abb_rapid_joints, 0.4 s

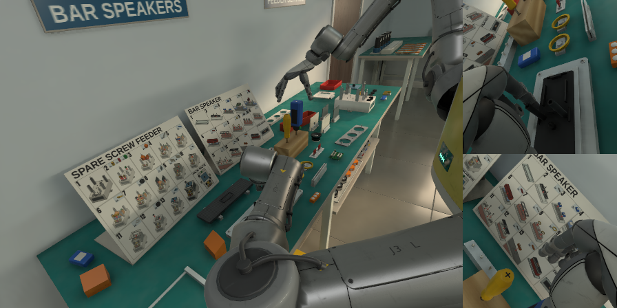R joints -1 147 -34 131 46 0 87, 481 -473 254, 0 0 -100, 100 0 0, 104, tips 9 -10 133, 25 112 135, 7 113 135, -11 113 131. L joints 70 37 -79 116 64 -48 14, 523 -77 52, 2 0 -100, -13 99 0, 63, tips 10 3 134, 17 -103 136, 7 -48 68, -11 -47 60. Torso joints 624. Base. Camera 400 510 565, 32 -81 -49, -95 -30 -11
T_ROB_R: MoveAbsJ [-1.3,146.5,-34.2,131.4,45.9,-0.5,87.4], vmax, fine, tool0;
T_ROB_R: g_MoveTo 103.7;
T_ROB_R: Set_thumb [8.8,-9.9,133.1];
T_ROB_R: Set_index [24.9,112.2,134.9];
T_ROB_R: Set_middle [6.5,112.7,135.4];
T_ROB_R: Set_ring [-11.4,113.1,131.4];
T_ROB_L: MoveAbsJ [69.8,36.7,-79.1,115.9,64.0,-48.3,13.7], vmax, fine, tool0;
T_ROB_L: g_MoveTo 62.8;
T_ROB_L: Set_thumb [9.7,3.5,134.0];
T_ROB_L: Set_index [17.2,-102.7,136.1];
T_ROB_L: Set_middle [6.6,-48.4,67.6];
T_ROB_L: Set_ring [-10.8,-46.9,60.4];
Set_torso [624.1];
Set_base [0.0,0.0,0.0];

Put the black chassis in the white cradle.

T_ROB_R: MoveAbsJ [-1.5,146.6,-34.0,131.3,46.0,-0.4,87.5], vmax, fine, tool0;
T_ROB_L: MoveAbsJ [69.7,36.4,-79.5,115.6,63.4,-48.6,13.8], vmax, fine, tool0;
T_ROB_L: g_MoveTo 47.9;
T_ROB_L: Set_thumb [8.7,-10.1,135.5];
T_ROB_L: Set_index [17.4,-91.7,137.6];
T_ROB_L: Set_middle [6.6,-47.9,68.0];
T_ROB_L: Set_ring [-10.8,-46.2,60.7];
